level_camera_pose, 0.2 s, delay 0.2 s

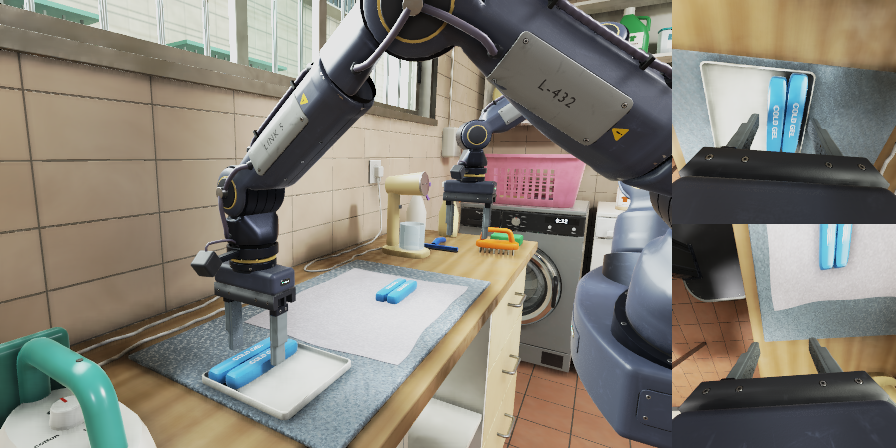R 312 180 946, 0 100 0, -85 0 52, 70. L -112 272 541, 0 100 0, -84 0 54, 70. Base. Camera 305, 0 17 99, 100 -1 0
R578545487500600500415500552070 L472568385500600500416500554070 B500500500

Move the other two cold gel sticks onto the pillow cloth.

R578545486 L472570385500600500416500554044
